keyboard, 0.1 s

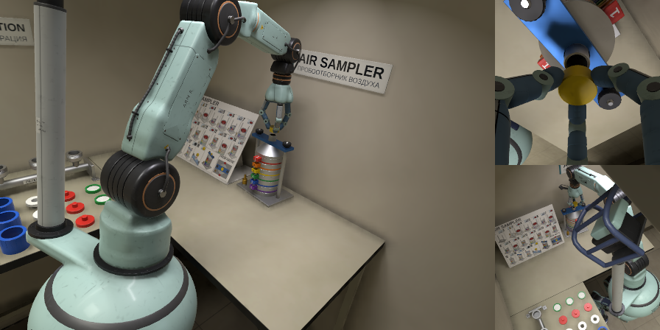R 128 317 979, 1 100 0, 89 0 -46, 28, tips 0 -22 146, 19 11 146, -19 11 146. Base. Camera 586, 4 43 90, 99 -10 0

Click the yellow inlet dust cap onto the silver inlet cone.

> a1 f3 w3 x15
